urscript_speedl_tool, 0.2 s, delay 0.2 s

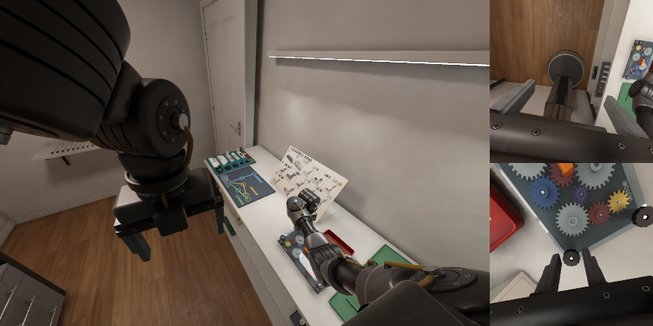R 282 750 507, 0 100 0, -99 0 -16, 33. L -102 262 157, 0 100 0, 92 0 39, 110. Base. Head -23 34. Camera 799, 0 57 82, 100 0 0

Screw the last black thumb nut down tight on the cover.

speedl(in_tool([0.018, -0.008, -0.056, 0.00, -0.01, -0.28]), a=5) # right
rq_move(178) # right
speedl(in_tool([0.000, 0.000, 0.000, 0.00, 0.00, 0.00]), a=5) # left
rq_move(0) # left
set_base([0.000, 0.000, 0.00])
set_head([0.00, 0.00])
